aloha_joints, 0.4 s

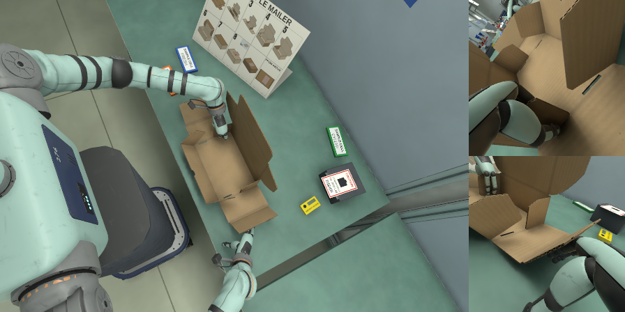R joints 1 51 -28 101 86 -41 11, 362 -238 26, -12 47 -87, 95 31 4, 81, tips 13 -10 103, 17 89 104, 3 90 105. L joints 37 26 -39 66 97 -74 -52, 475 113 14, 9 1 -100, 2 100 1, 0, tips 11 -31 104, 15 -41 105, 3 -43 105. Torso joints 392. Base. Camera 231 -233 971, 25 24 -94, 89 -44 12
[0.648, 0.456, -0.686, 1.158, 1.689, -1.298, -0.904, 0.00, 0.011, -0.031, 0.104, 0.015, -0.041, 0.105, 0.003, -0.043, 0.105, 0.024, 0.890, -0.480, 1.762, 1.500, -0.723, 0.188, 1.00, 0.013, -0.010, 0.103, 0.017, 0.089, 0.104, 0.003, 0.090, 0.105, 0.392, 0.000, 0.000, 0.000]

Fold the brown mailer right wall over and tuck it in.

[0.647, 0.432, -0.680, 1.097, 1.695, -1.285, -0.959, 0.00, 0.015, -0.047, 0.098, 0.016, -0.031, 0.101, 0.003, -0.039, 0.103, -0.161, 0.674, -0.349, 1.951, 1.010, -0.632, 0.533, 1.00, 0.013, -0.011, 0.104, 0.018, 0.089, 0.104, 0.003, 0.090, 0.105, 0.391, 0.000, 0.000, 0.000]
